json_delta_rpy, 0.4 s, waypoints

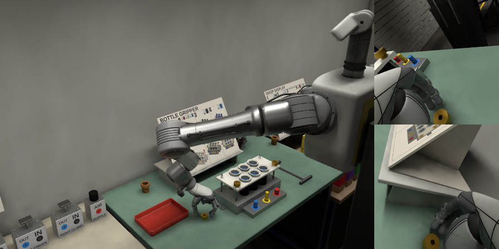R 740 -261 27, -1 0 -100, 58 81 0, 41, tips 14 22 134, 25 79 135, 6 79 135, -11 44 71. L 448 268 28, 0 -1 -100, 58 81 -1, 41, tips 14 -22 134, 25 -79 136, 6 -79 135, -11 -44 71. Base. Camera -432 1122 1016, 69 -59 -42, -66 -75 -1

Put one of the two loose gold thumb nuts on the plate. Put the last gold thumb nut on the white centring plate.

{"right": {"position": {"x": -0.2, "y": -0.3, "z": -9.4}, "rotation": {"roll": -0.2, "pitch": -0.2, "yaw": 0.0}, "grip": 0.40, "thumb": {"thumb_x": 0.3, "thumb_y": -0.5, "thumb_z": 0.2}, "index": {"index_x": 0.0, "index_y": -0.1, "index_z": 0.0}, "ring": {"ring_x": 0.0, "ring_y": 0.3, "ring_z": -0.4}}, "left": {"position": {"x": -0.2, "y": -0.5, "z": -8.0}, "rotation": {"roll": 0.1, "pitch": -0.3, "yaw": 0.0}, "grip": 0.40, "thumb": {"thumb_x": 0.2, "thumb_y": 0.5, "thumb_z": 0.0}, "index": {"index_x": -0.1, "index_y": -0.4, "index_z": 0.0}, "middle": {"middle_x": 0.8, "middle_y": -0.7, "middle_z": 0.5}, "ring": {"ring_x": 0.0, "ring_y": 0.0, "ring_z": 0.1}}}
